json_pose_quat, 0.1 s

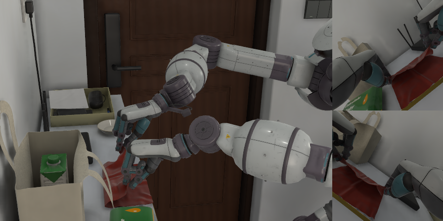R 927 96 1031, 42 8 -90, 89 16 43, 0, tips 21 50 154, 25 66 156, 9 56 78. L 924 307 1028, 42 -8 -90, -89 17 -43, 0, tips 22 -49 154, 26 -68 156, 9 -56 78. Camera 1044 1404 1679, -18 -91 -37, -98 19 1
{"right": {"position": [0.927, 0.096, 1.031], "rotation": [0.140, 0.626, 0.748, 0.171], "gripper": 0.000, "thumb": [0.021, 0.050, 0.154], "index": [0.025, 0.066, 0.156], "middle": [0.009, 0.056, 0.078]}, "left": {"position": [0.924, 0.307, 1.028], "rotation": [0.142, -0.621, 0.752, -0.169], "gripper": 0.000, "thumb": [0.022, -0.049, 0.154], "index": [0.026, -0.068, 0.156], "middle": [0.009, -0.056, 0.078]}}

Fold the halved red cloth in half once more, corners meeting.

{"right": {"position": [0.912, 0.097, 1.020], "rotation": [0.150, 0.627, 0.743, 0.181], "thumb": [0.023, 0.070, 0.146], "index": [0.028, 0.046, 0.148], "middle": [0.009, 0.055, 0.079]}, "left": {"position": [0.906, 0.307, 1.017], "rotation": [0.153, -0.624, 0.745, -0.178], "thumb": [0.023, -0.071, 0.147], "index": [0.028, -0.047, 0.148], "middle": [0.009, -0.055, 0.079]}}
